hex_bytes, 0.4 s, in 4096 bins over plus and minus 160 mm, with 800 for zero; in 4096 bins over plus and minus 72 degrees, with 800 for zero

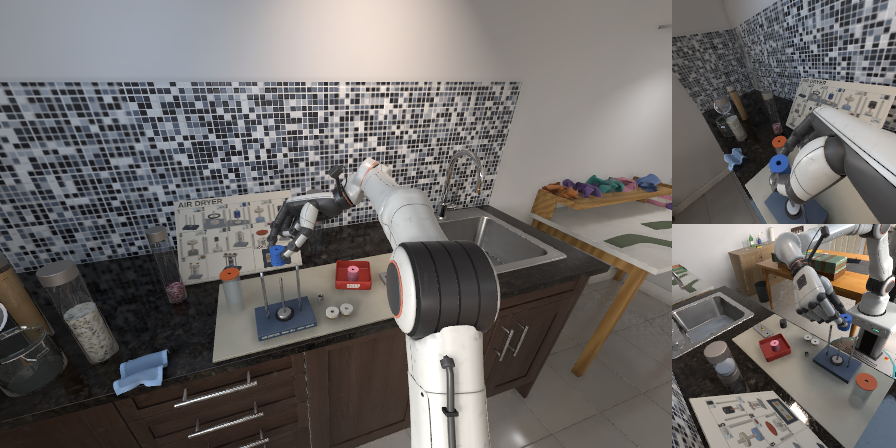R -144 379 598, -48 70 -53, -74 0 67, 18, tips 21 39 176, 22 91 178, 9 64 89, -15 61 80, -31 60 72. Camera 618, 0 46 89, 100 0 0

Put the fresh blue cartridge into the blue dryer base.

6FF7E993A8008017F3FB4800800800800800800800800800800800800800800800
